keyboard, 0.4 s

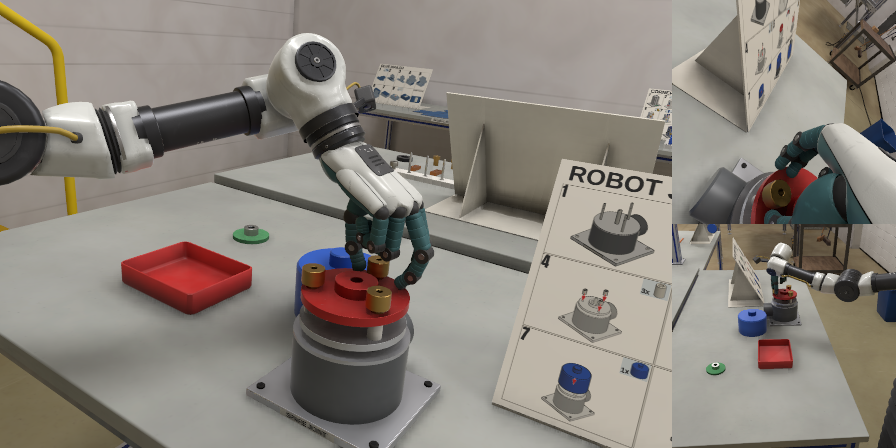R 68 240 552, 0 100 0, 84 0 -54, 40, tips 13 23 124, 24 78 125, 7 78 125, -10 40 66, -21 39 59. Base. Camera 387, 3 33 94, 100 -8 0

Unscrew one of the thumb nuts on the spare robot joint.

> a1 x4 thumb 1 3 0 index 0 -5 0 middle 0 -5 0
